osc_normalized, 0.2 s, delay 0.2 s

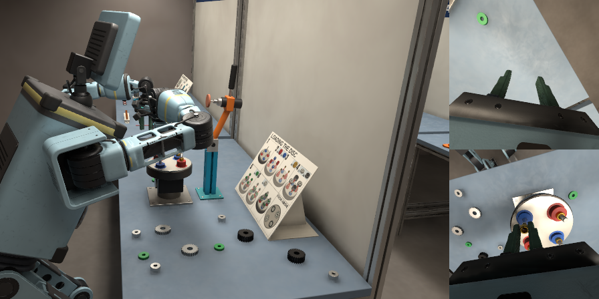R 415 46 217, 0 0 -100, 32 95 0, 17. L 526 423 193, 0 0 -100, -30 95 0, 52. Base. Camera -208 -1250 719, 55 77 -32, 82 -56 6

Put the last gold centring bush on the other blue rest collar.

[-0.005, -0.006, -0.017, 0.000, 0.000, 0.000, 1.00, 0.000, 0.000, 0.000, 0.000, 0.000, 0.000, 0.06, 0.000, 0.000, 0.000]
